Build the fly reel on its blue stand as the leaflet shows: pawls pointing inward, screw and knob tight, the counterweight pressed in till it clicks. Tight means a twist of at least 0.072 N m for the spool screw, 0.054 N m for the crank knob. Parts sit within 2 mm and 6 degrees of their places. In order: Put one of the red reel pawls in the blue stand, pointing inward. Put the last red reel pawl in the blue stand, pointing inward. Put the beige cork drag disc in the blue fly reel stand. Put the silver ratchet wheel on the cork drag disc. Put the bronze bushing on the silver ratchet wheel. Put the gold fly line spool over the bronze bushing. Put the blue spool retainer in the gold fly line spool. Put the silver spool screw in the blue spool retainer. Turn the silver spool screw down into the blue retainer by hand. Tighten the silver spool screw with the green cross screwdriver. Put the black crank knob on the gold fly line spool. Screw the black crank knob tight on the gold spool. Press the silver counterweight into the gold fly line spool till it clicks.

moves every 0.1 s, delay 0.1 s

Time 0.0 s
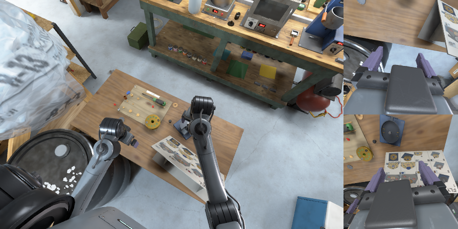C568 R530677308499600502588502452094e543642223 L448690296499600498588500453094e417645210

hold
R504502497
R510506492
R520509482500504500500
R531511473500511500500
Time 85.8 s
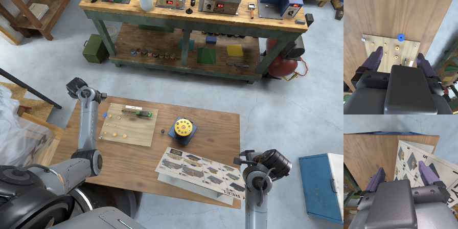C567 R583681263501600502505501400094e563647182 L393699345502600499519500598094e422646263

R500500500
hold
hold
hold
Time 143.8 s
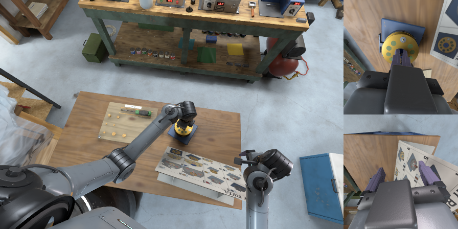C567 R582678260501600502504502400094e562646179 L520703317498600500440499420008e452644260

L500500501501550500500
L500500501500550500500
L500500501500538500500
L500500501500518500500
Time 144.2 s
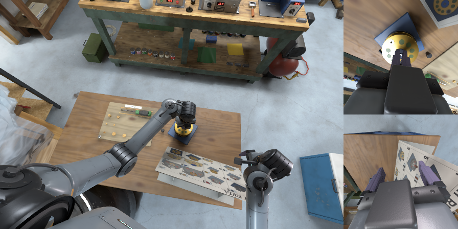C567 R582679260501600502504502400094e563646179 L519703316499600501402500482008e454642265

hold
hold
L501500501501500500514
L501500501501500499509
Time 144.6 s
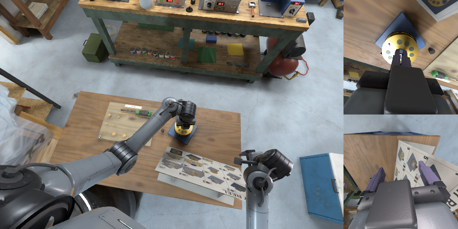C567 R582679260501600502504502400094e563646179 L519703316499600501400499491008e454641267

hold
L501500501500499500500
L500500500500496500500
L500500500500477500500
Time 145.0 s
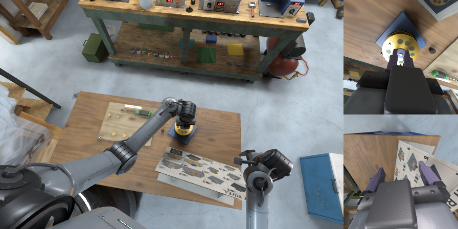C567 R582679260501600502504502400094e562646179 L519703316500600502401500490017e454641267

L500500500500456500500
L500500500500448500500
L499500500500446500500
L499500500500446500500
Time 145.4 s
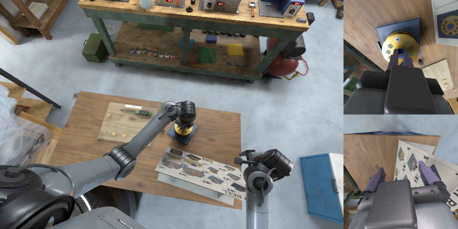C567 R582679260501600502504502400094e563646179 L520703317499600501427500432017e453643263

L500500500500447500500
L500500501501447501500
L500500501501447501500
L499500501500446500500
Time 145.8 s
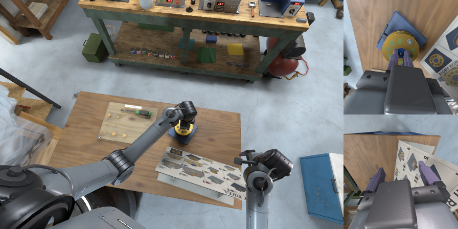C567 R582678260501600502504502400094e562646179 L520703318498600500500500400017e452644259

L500500500500446500500
L500500500500447500500
L499500500501447500500
L499500500501446500500
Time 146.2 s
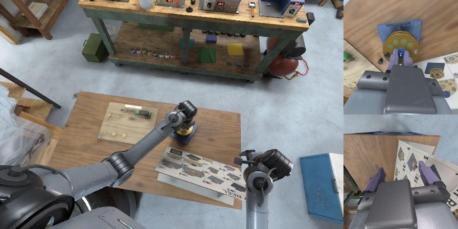C567 R582678260501600502504502400094e562646179 L518703319499600498574500433017e451645257

L500500500500446500500
L501500500500447500500
L501499500500447500500
L500499500500447500500
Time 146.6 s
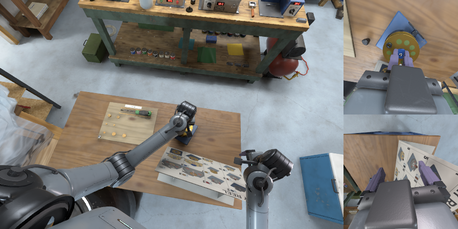C567 R582679260501600502504502400094e563646179 L517703319500600498600500508017e452644257

L500500500500446500500
L500500500500446500500
L501500500500451501500
L500500500500470501500
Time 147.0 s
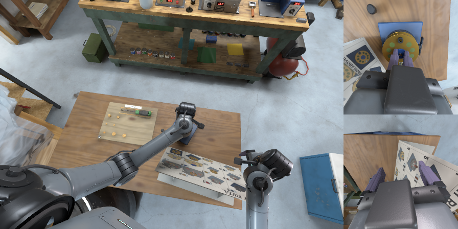C567 R582679260501600502504502400094e563646179 L516703318502600499562500579017e455643258

L500499500500490500500
hold
hold
L500501500500500500483
hold
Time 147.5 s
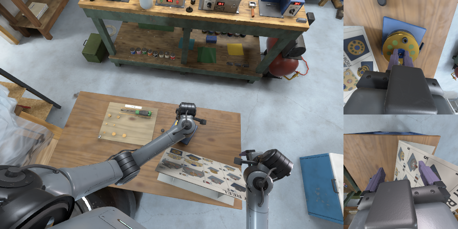C567 R582679260501600502504502400094e563646179 L516703318502600499547500588017e457643258

L500500500
hold
hold
hold
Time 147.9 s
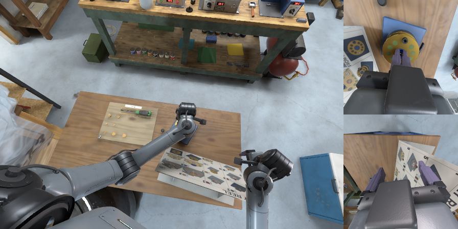C567 R582679260501600502504502400094e563646179 L516703318502600499547500589008e457643258

L500500500500504500500
L500500500500523500500
L500499501500544500500
L500499501500552500500
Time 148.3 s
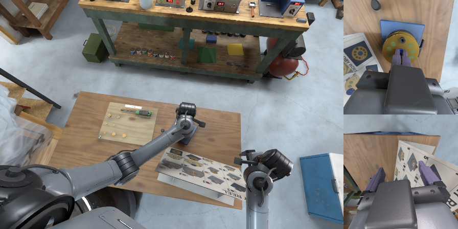C567 R582679260501600502504502400094e563646179 L516703318501600498567500575007e456643258

L500499501500554500500
L500500501500554500500
L500500501501554500500
L500500501501554500500
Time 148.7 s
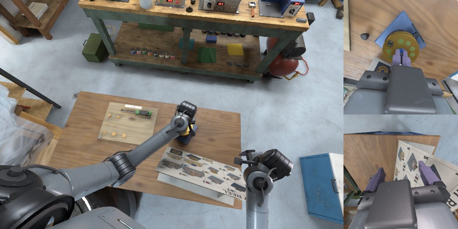C567 R582679260501600502504502400094e563646179 L517703319500600498600500502007e453644257

L500500501500554500500
L500500501500554500500
L500500501500554500500
L500500501500554500500
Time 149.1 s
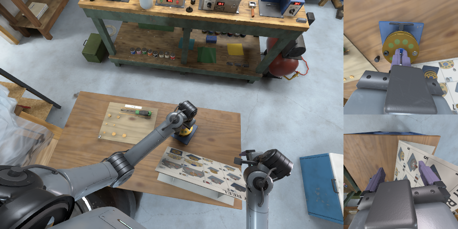C567 R582679260501600502504502400094e563646179 L519703319499600498570500428007e451645257

L500500501501555500500
L500500501501555500500
L500500500500483500500
hold
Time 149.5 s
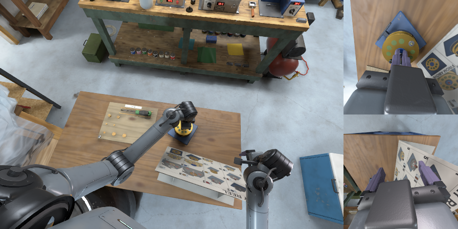C567 R582679260501600502504502400094e563646179 L520703318498600500508500400008e451644258

hold
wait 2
L500500500500500500540
hold
hold
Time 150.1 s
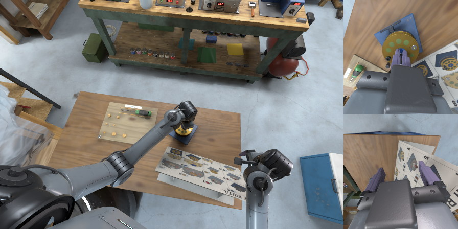C567 R582679260501600502504502400094e563646179 L519703319498600499539500408007e451645257

hold
hold
hold
hold
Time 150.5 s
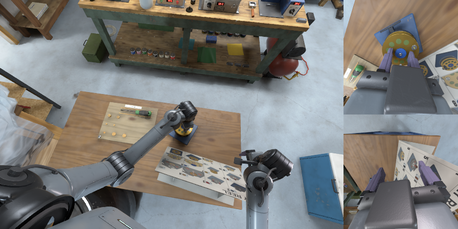C567 R582679260501600502504502400094e563646179 L519703319498600499539500408048e451645258

hold
L500497500
L499490500
L495485502499501500500
L486485507499503500500
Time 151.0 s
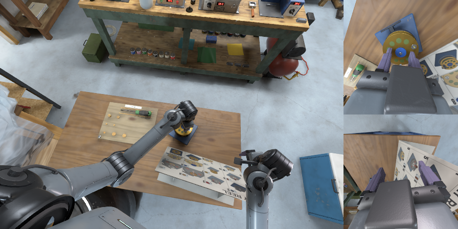C567 R582679260501600502504502400094e563646179 L519701319498600499539500408047e451645257

L475489512500505500500
L464497516500509500500
L458503518500512501500
L456506519500513501500
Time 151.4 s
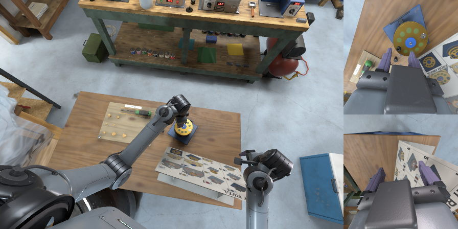C567 R582679260501600502504502400094e562646179 L509697323499600499531499405047e448646255

L456508519500513500500
L456510519500513500500
L455509520500513500500
L455508522501513500500
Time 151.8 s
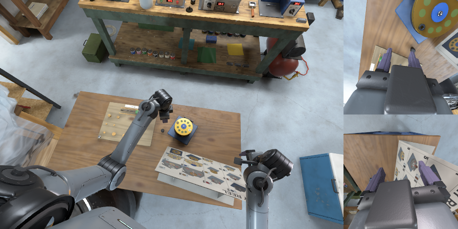C567 R582679260501600502504502400094e562646179 L490700331498600499511499401047e443647254

L456509521501512500500
L457511520500512500500
L463513518500510500500
L474513513500506500500
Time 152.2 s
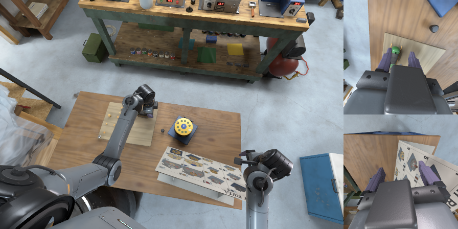C567 R582679260501600502504502400094e562646179 L470705340498600500491500400047e439646258

L484513508500503501500
L492511504
L497507502
L500504500
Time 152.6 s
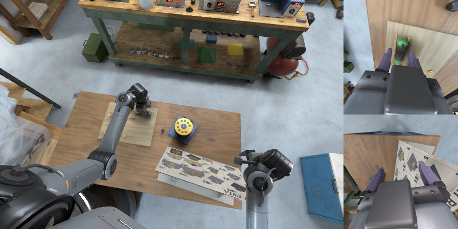C567 R582679260501600502504502400094e562646179 L462710345498600500485499401047e435646261

L501503499
hold
hold
hold
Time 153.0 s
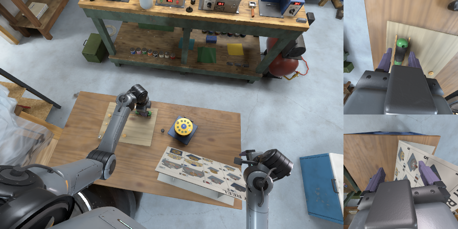C567 R582679260501600502504502400094e563646179 L462712344498600500485499401047e434646262

L500501500
L502503499
L503504498500501500500
L503504498
L502504498501501499500
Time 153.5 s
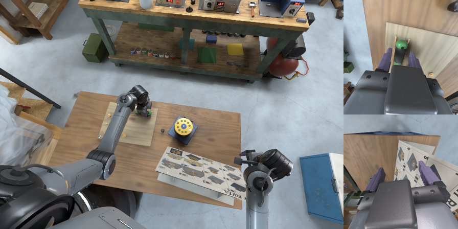C567 R582679260501600502504502400094e563646179 L463713344498600500484499401047e434646262

L501504499
L499505499500500500500
L499505500
L500505500
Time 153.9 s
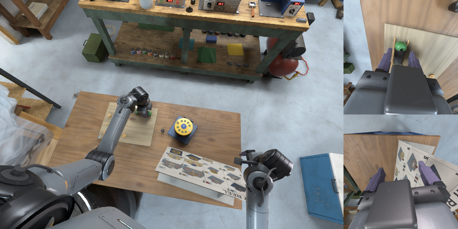C567 R582679260501600502504502400094e563646179 L463715343498600500484500401047e433646261

L501505500
L501505500
L500505500
L500505500
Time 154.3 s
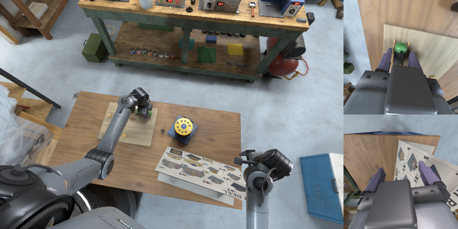C567 R582679260501600502504502400094e563646179 L463717343498600500484500401047e432646262

L500505500
L500505500
L500505500
L500505501
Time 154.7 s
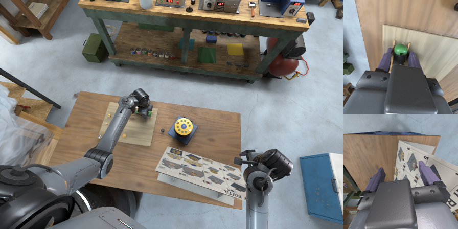C567 R582679260501600502504502400094e563646179 L463719343498600500484500401047e431645263

hold
hold
hold
L500500499500500500493
hold
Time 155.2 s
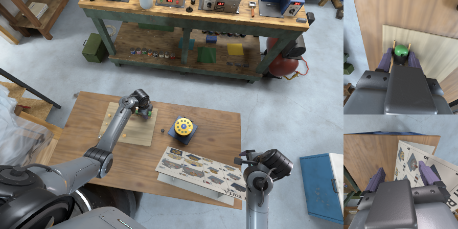C567 R582679260501600502504502400094e563646179 L463720344498600500484500401047e431645263

hold
L500500500500500500504
L500500500500500500493
hold
hold
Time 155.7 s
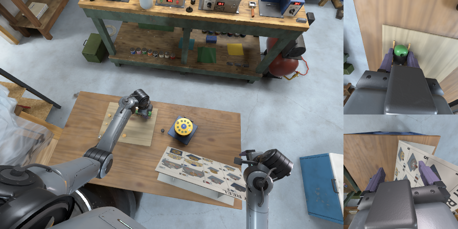C567 R582679260501600502504502400094e563646179 L463720343498600500484500401041e431645263

L500500500500500500504
L500500500500500500504
L500500500500500500504
hold
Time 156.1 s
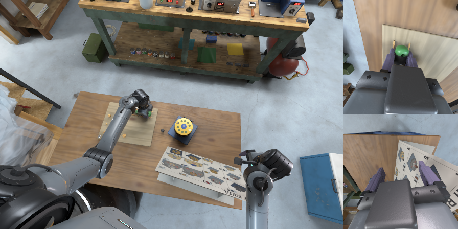C567 R582679260501600502504502400094e562646179 L463720343498600500484500401036e431645263

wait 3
R500499500 L500499500
R500495500e500495500 L500494500e501495501
R500488500e500487500 L500487500e501487501
R500481500e500481500 L501481501e500481501
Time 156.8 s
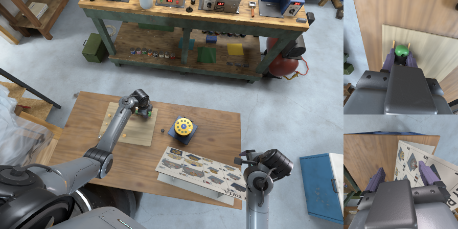C567 R582678260501600502504501400094e563645179 L463720343498600500484500401033e431645263

R500476500e501479500 L501476501e501480500
R500475500e502479501 L500475500e502480499
R500477500e502479501 L500477500e501480499
R500479500e500480500 L499479500e500480500
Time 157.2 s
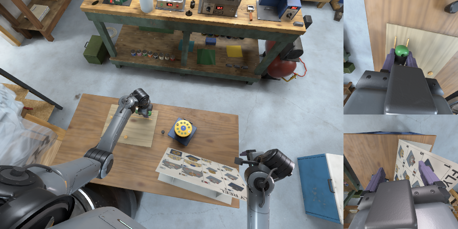C569 R581681254501600502505502400094e562649173 L461722336498600500485500401033e430649255

R500480500e499480500 L499480500e500480500
R500481500e499480500 L499480500e500480500
R500480500e500480500 L500480500e500480500
R499481500e500480500 L500481500e500480501
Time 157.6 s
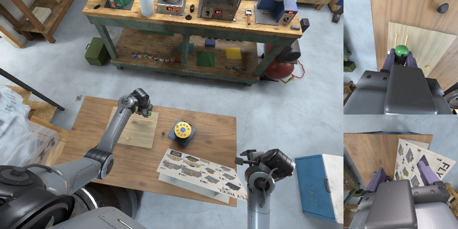C568 R582677261501600502504502400094e563646181 L462719345498600500484500401033e431646264

R500481501e500480500 L500480500e500480501
R500481500e500480500 L500480500e500480501
R500482500e499480500 L500482500e499480501
R500487500e496482499 L500487500e498480502
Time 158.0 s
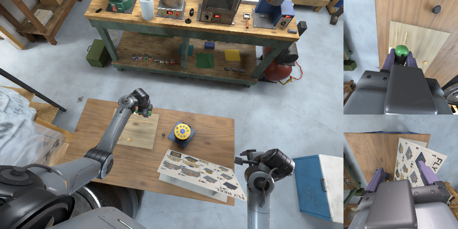C568 R580678262501600502505502400094e562646181 L460719344498600500485500401033e429646263

R500494500e497490500 Le499488502
hold
hold
L500498500
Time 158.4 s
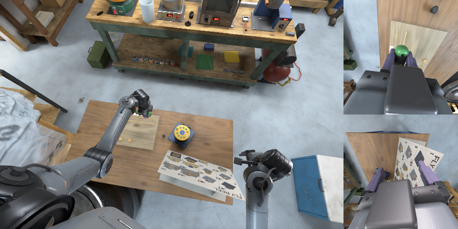C568 R581683259501600501504501400094e561649178 L462724342498600500484500401033e429649262

hold
hold
L500495500505496498500
L500490501511490495500
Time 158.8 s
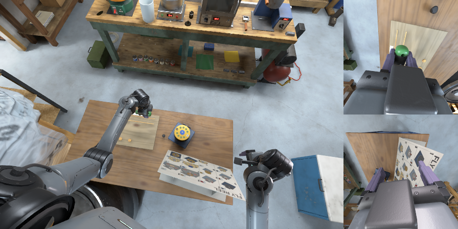C568 R581682259501600502504502400094e561649178 L462724342498600500484500401033e429649262

L499489500516484491500
L499488501520480487500
L499488501522480485500
L499489501521480483500e485500455
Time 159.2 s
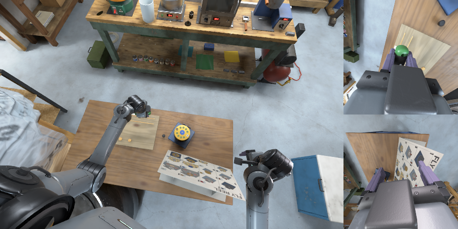C568 R581682259501600502504502400094e561649178 L461719343509597524508523403033e422651247

L499488502520481481500e497498455
L499488502520482479500
L497487502519483478500
L496488501518484477500
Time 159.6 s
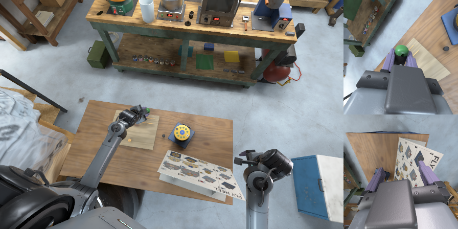C568 R581682259501600502504502400094e561649178 L461714343523580555544542421033e420651229

L497488501518485475504
L497488501517487474500
L497488500516490473500
L496488500516492472500
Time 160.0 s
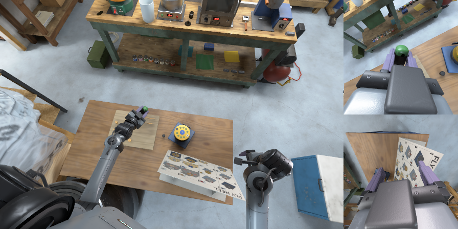C568 R581682259501600502504501400094e561649178 L458708343533551579575537445033e424649217

L494491499515494474500
L493494499514495476500
L494502500512497478500
L496510499511499479500
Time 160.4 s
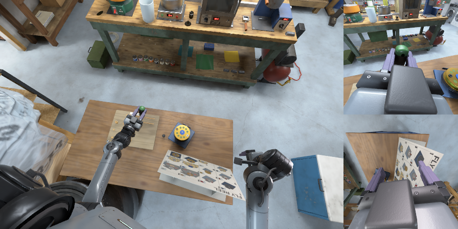C568 R581682259501600502504502400094e561649178 L455704343538517591590514460033e426649218

L497513500507500486500
L499514500
L500511500
L500507501
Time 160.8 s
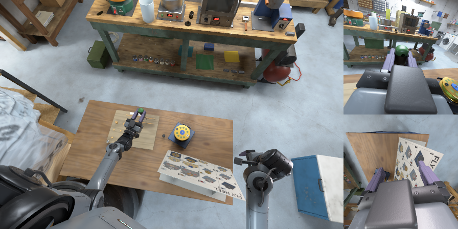C568 R581682259501600502504502400094e561649178 L454710342539500592592499461033e425651228

L500503501
hold
hold
hold
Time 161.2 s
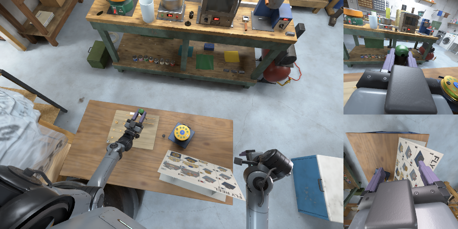C568 R581682259501600502504502400094e561649178 L454712342539500592592499461033e425651230

L500501500
L500503500
hold
L500502501
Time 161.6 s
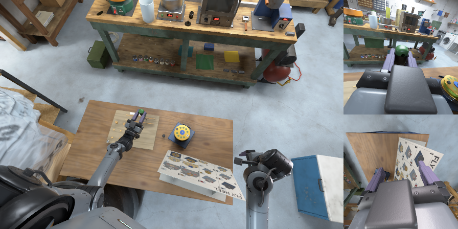C568 R581682259501600502504502400094e561649178 L454713342539500592592500461033e425651230

L500502500
L500502500
L500503500
L500500500
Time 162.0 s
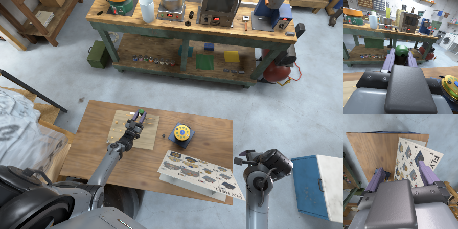C568 R581682259501600502504502400094e561649178 L454713342539500592592499461033e425652231

hold
hold
hold
hold
hold
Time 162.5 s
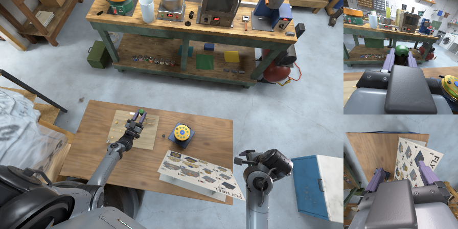C568 R581682259501600502504502400094e561649178 L454713342539500592592499461033e425652231

L500500500500500500506
L500501500
L500502500
hold
L500503498499500501500
L497505491493500503500
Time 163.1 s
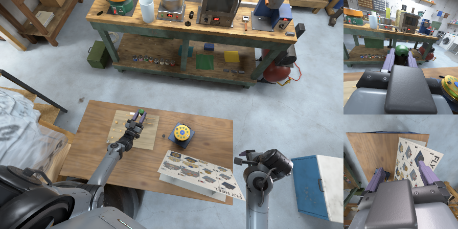C568 R581682259501600502504502400094e561649178 L454713342539500592592499461033e425652231

L493507483486500506500
L492510478483499507500
L493510479482499506500
L496509487482500506500
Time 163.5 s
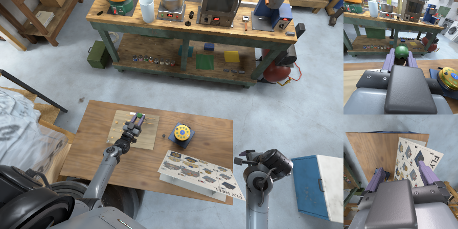C568 R581682259501600502504502400094e561649178 L451715337537519591593500462033e426650220

L498507494482501506500
L500506498483500506500
L501506498483500507500
L500507497482500507500
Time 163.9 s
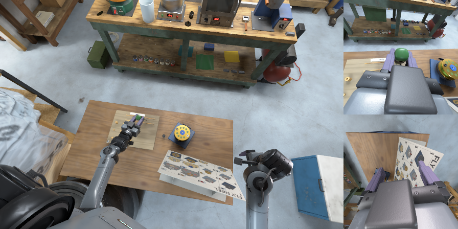C568 R581682259501600502504502400094e561649178 L450716335534544583592500462032e427648213

L500507498482500507506
L500507498483500507500
L500506498483500507500
L499507497482500507500
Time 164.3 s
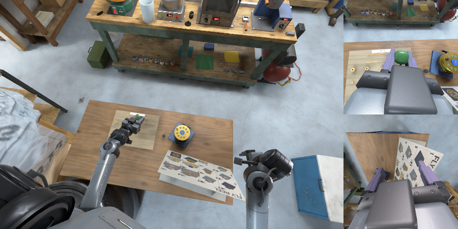C568 R581682259501600502504502400094e561649178 L451718335529566570592500462032e427648213

L500506497482500507500
L500506497482500507500
L500506497482500507500
L500506497482500507500
